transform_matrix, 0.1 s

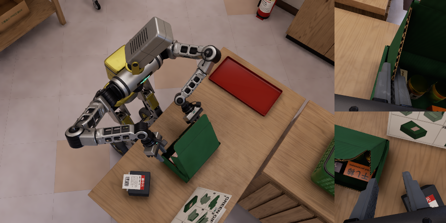R 464 -249 1084, 52 13 -84, 45 -88 15, 38. L 498 68 951, 89 2 -46, 5 -100 4, 2. Base. Camera 724 -606 2448, -26 36 -90, 75 66 5
right matrix: 0.723 0.452 0.523 0.464 0.458 -0.880 0.126 -0.249 0.517 0.148 -0.843 1.084; gripper: 0.038
left matrix: 0.457 0.046 0.888 0.498 0.055 -0.998 0.024 0.068 0.888 0.038 -0.459 0.951; gripper: 0.002
base: 0.000 0.000 0.000

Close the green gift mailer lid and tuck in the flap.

right matrix: 0.662 0.603 0.445 0.482 0.614 -0.777 0.140 -0.251 0.430 0.181 -0.885 1.111; gripper: 0.040
left matrix: 0.468 0.039 0.883 0.499 0.047 -0.999 0.019 0.069 0.883 0.033 -0.469 0.949; gripper: 0.000
